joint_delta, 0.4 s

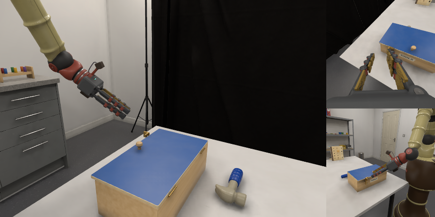R joints -56 23 40 89 -84 47 -37, 539 400 962, 75 -19 -64, -26 -97 -1, 41. Torso joints 280. Camera 490 -339 1205, 26 92 -31, 96 -26 2

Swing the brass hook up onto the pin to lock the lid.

R498496494504510502487553
